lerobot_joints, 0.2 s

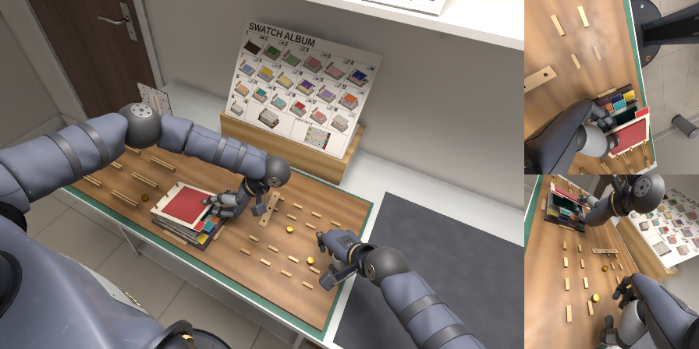R joints 61 74 -86 115 77 -33 -8, 456 -249 64, 2 4 -100, 66 75 4, 18, tips 17 24 107, 17 70 108, 6 44 74, -10 41 66, -22 39 59. L joints 79 -1 -107 67 90 -112 -2, 428 87 95, -35 92 -19, 2 21 98, 1, tips 15 -39 124, 23 -55 125, 6 -55 125, -10 -43 56, -22 -41 50. Torso joints 706. Base. Camera 92 -241 748, 58 29 -76, 48 -87 3
{"right_j1.pos": 61.2, "right_j2.pos": 73.5, "right_j3.pos": -85.8, "right_j4.pos": 115.4, "right_j5.pos": 77.4, "right_j6.pos": -33.3, "right_j7.pos": -7.6, "right_grip.pos": 19, "right_thumb_x.pos": 16.7, "right_thumb_y.pos": 23.7, "right_thumb_z.pos": 106.7, "right_index_x.pos": 16.9, "right_index_y.pos": 69.7, "right_index_z.pos": 107.7, "right_middle_x.pos": 6.2, "right_middle_y.pos": 44.0, "right_middle_z.pos": 74.4, "right_ring_x.pos": -10.4, "right_ring_y.pos": 40.5, "right_ring_z.pos": 65.7, "right_little_x.pos": -21.6, "right_little_y.pos": 38.7, "right_little_z.pos": 59.4, "left_j1.pos": 79.2, "left_j2.pos": -0.6, "left_j3.pos": -107.1, "left_j4.pos": 67.0, "left_j5.pos": 90.2, "left_j6.pos": -112.4, "left_j7.pos": -2.0, "left_grip.pos": 1, "left_thumb_x.pos": 14.8, "left_thumb_y.pos": -38.8, "left_thumb_z.pos": 123.8, "left_index_x.pos": 23.0, "left_index_y.pos": -54.9, "left_index_z.pos": 124.7, "left_middle_x.pos": 5.8, "left_middle_y.pos": -54.7, "left_middle_z.pos": 125.1, "left_ring_x.pos": -10.1, "left_ring_y.pos": -43.3, "left_ring_z.pos": 55.5, "left_little_x.pos": -21.7, "left_little_y.pos": -41.4, "left_little_z.pos": 50.5, "t1.pos": 706.1, "forward.pos": 0.0, "left.pos": 0.0, "turn_left.pos": 0.0}

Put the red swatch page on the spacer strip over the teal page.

{"right_j1.pos": 61.3, "right_j2.pos": 73.6, "right_j3.pos": -85.8, "right_j4.pos": 115.5, "right_j5.pos": 77.5, "right_j6.pos": -33.4, "right_j7.pos": -7.6, "right_grip.pos": 19, "right_thumb_x.pos": 16.6, "right_thumb_y.pos": 23.3, "right_thumb_z.pos": 106.7, "right_index_x.pos": 16.7, "right_index_y.pos": 70.1, "right_index_z.pos": 107.6, "right_middle_x.pos": 6.2, "right_middle_y.pos": 44.1, "right_middle_z.pos": 74.6, "right_ring_x.pos": -10.4, "right_ring_y.pos": 40.6, "right_ring_z.pos": 65.8, "right_little_x.pos": -21.3, "right_little_y.pos": 38.7, "right_little_z.pos": 59.4, "left_j1.pos": 79.8, "left_j2.pos": 0.2, "left_j3.pos": -107.1, "left_j4.pos": 68.1, "left_j5.pos": 91.1, "left_j6.pos": -111.4, "left_j7.pos": -1.8, "left_grip.pos": 0, "left_thumb_x.pos": 15.4, "left_thumb_y.pos": -55.2, "left_thumb_z.pos": 117.6, "left_index_x.pos": 21.8, "left_index_y.pos": -47.1, "left_index_z.pos": 122.0, "left_middle_x.pos": 5.4, "left_middle_y.pos": -47.3, "left_middle_z.pos": 121.4, "left_ring_x.pos": -10.5, "left_ring_y.pos": -42.8, "left_ring_z.pos": 55.6, "left_little_x.pos": -21.3, "left_little_y.pos": -41.4, "left_little_z.pos": 50.5, "t1.pos": 705.6, "forward.pos": 0.0, "left.pos": 0.0, "turn_left.pos": 0.0}
